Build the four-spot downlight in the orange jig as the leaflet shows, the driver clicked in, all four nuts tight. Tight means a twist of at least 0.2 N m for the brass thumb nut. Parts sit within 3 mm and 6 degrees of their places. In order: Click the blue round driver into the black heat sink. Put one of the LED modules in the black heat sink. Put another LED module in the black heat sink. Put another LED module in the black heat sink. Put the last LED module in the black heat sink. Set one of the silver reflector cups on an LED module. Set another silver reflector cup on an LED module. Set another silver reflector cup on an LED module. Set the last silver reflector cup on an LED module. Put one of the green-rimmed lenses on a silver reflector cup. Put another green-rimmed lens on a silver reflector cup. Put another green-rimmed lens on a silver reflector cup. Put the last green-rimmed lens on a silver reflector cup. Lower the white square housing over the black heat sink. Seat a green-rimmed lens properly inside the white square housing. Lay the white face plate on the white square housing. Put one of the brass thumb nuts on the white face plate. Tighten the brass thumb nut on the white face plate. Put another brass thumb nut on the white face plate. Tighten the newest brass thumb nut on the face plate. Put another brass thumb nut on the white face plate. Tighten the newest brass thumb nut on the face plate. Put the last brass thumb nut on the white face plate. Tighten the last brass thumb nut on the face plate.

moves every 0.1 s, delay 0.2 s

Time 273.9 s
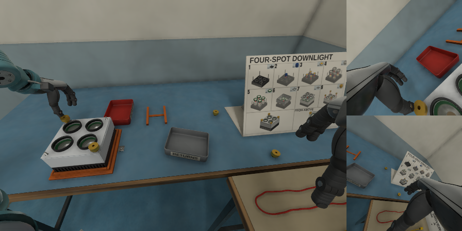C541 R553549280500600500546500589096t515488623i521606624m504606625e610522243 L406581352500600500507500400051t509487624i522421625m504420625e378511264

L508501483t506504500
L501502481t504507501
L493501484t501510501
L487500489t497510501
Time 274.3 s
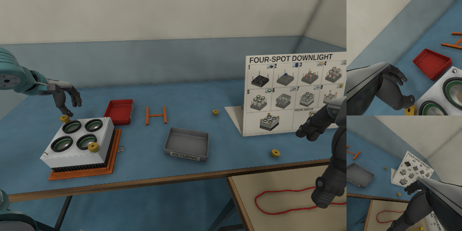C541 R553549280500600500546500589096t515488623i521606624m504606625e610522243 L411581348500600500507500400041t518477623i522421625m504420625e378510263

L484500496t494508500
L484500504t493505500
L487501511t492501500
L493501515t495498500
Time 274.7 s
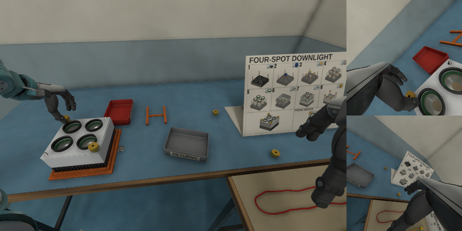C541 R553549280500600500546500589096t515488623i521606624m504606625e610522243 L408581344500600500507500400053t521489624i522421625m504420625e379508258

L501500516t497495500
L507499514t500494500
L513499509t503494500
L515500503t504496500
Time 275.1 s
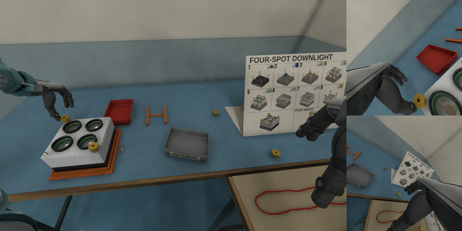C541 R553549280500600500546500589096t515488623i521606624m504606625e610522243 L404582349500600500507500400055t511491624i522421625m504420625e379509262

L516500495t507497501
L515500488t509501501
L508500483t509505501
L500501482t506509501
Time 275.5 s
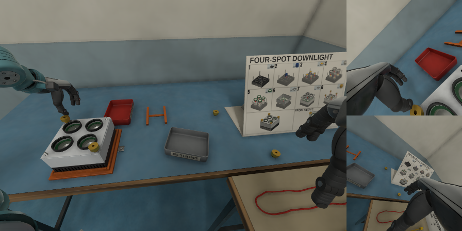C541 R553549279500600500546500589096t515488623i521606624m504606625e610522243 L410581351500600500507500400043t511478624i522421625m504420625e379510264

L492501484t502512501
L487502488t497511501
L485501496t494509500
L484500503t493504500
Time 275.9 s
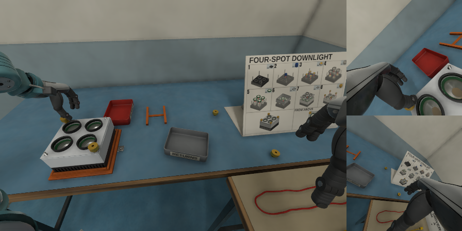C541 R553549280500600500546500589096t515488623i521606624m504606625e610522243 L410581345500600500507500400046t523482624i522421625m504420625e379508260

L489500510t494500500
L494501515t496497500
L501500516t498495500
L507500515t500493500
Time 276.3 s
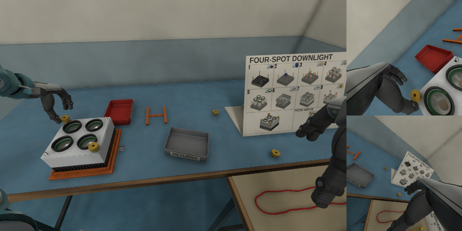C541 R553549280500600500546500589096t515488623i521606624m504606625e610522243 L405581346500600500507500400057t516493625i522421625m504420625e379508259

L513500509t503493500
L517500503t505493500
L517500495t508495500
L515500488t510500501
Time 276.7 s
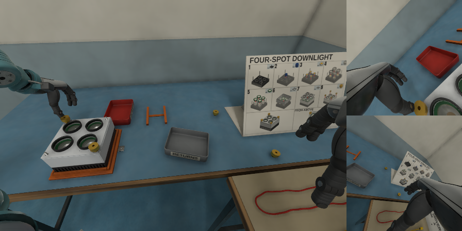C541 R553549280500600500546500589096t515488623i521606624m504606625e610522243 L406581352500600500507500400052t508488624i522421625m504420625e379510265

L508500483t508504501
L501501481t505508501
L495501480t502510501
L493501480t498510501
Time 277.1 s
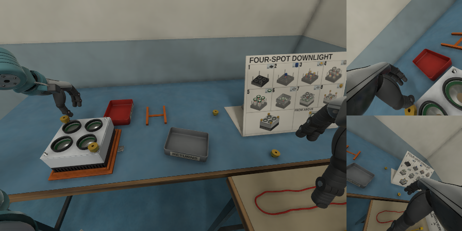C541 R553549280500600500546500589096t515488623i521606624m504606625e610522243 L412581348500600500507500400041t518477624i522421625m504420625e379509264

L495500483t497505500
L498500487t496500500
hold
L499501498t498498500
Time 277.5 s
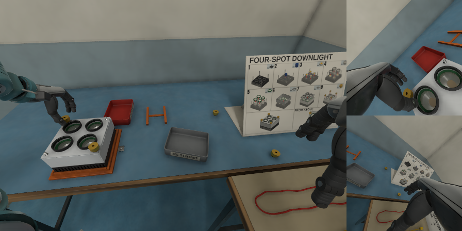C541 R553549280500600500546500589096t515488623i521606624m504606625e610522243 L409581340500600500507500400052t518488625i522421625m504420625e380506255

Lt499499500
hold
hold
L498500507
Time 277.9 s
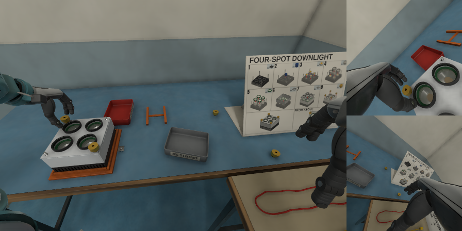C541 R553549280500600500546500589096t515488623i521606624m504606625e610522243 L409582339500600500507500400050t516486625i522421625m504420625e380506255

L496500514
L492500515e497507509
L488500512
L489499513
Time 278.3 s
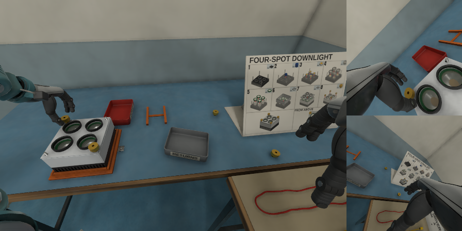C541 R553549280500600500546500589096t515488623i521606624m504606625e610522243 L408582343500600500507500400050t516486625i522421625m504420625e379506257

L494499516t499496500
L501500518
L507500517t502493499
L513500511t504493499
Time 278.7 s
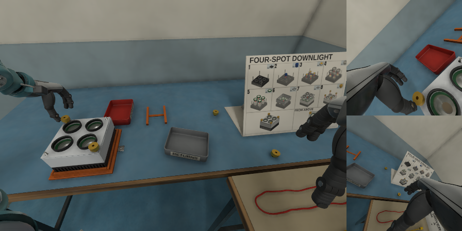C541 R553548279500600500546500589096t515488623i521606624m504606625e610522243 L404581348500600500507500400055t512490625i522421625m504420625e379508260

L516500503t506495500
L517501495t506498500
L513501488t506501501
L506501484t503503501
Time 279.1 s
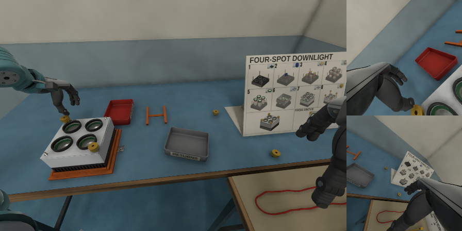C541 R553548279500600500546500589096t515488623i521606624m504606625e610522243 L409581351500600500507500400045t514481624i522421625m504420625e378511265

L500501482t501507501
L495501481t499509501
L492501481t496509500
L494500484t495506500
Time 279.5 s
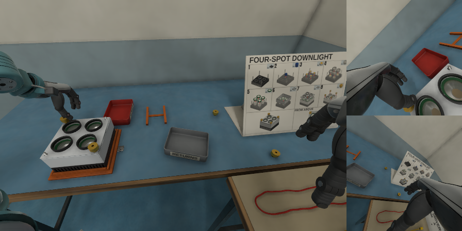C541 R553549279500600500546500589096t515488623i521606624m504606625e610522243 L411582344500600500507500400047t520483624i522421625m504420625e379508260

L498500488t497501500
L500500494t498499500
L500501497
hold
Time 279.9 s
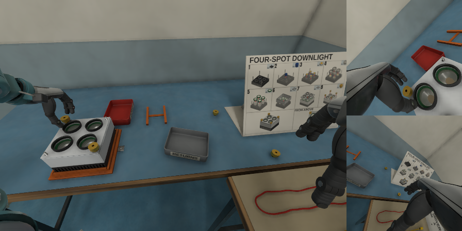C541 R553548279500600500546500589096t515488623i521606624m504606625e610522243 L409582339500600500507500400051t515487624i522421625m504420625e379506255

Lt500499500
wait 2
L498499508
L495499515
L489499515
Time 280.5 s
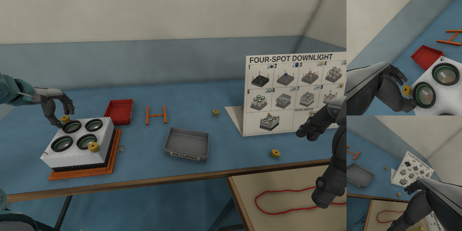C541 R553548279500600500546500589096t515488623i521606624m504606625e610522243 L409582339500600500507500400050t515486624i522421625m504420625e379506256

L485499511
L487499512
L493500516
L502501517t500497500
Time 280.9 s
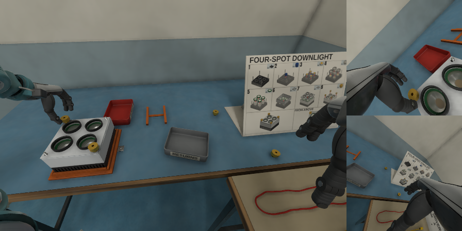C541 R553548279500600500546500589096t515488623i521606624m504606625e610522243 L405581344500600500507500400053t515489624i522421625m504420625e379507258

L509500515
L514499510
L518500504t503499500
L519500496t506500500
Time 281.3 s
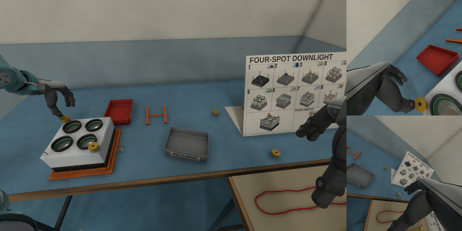C541 R553548279500600500546500589096t515488623i521606624m504606625e610522243 L405581351500600500507500400049t512485624i522421625m504420625e379509263

L515500488t507502500
L506500483t504503500
L500500480t502505501
L494500480t499504501
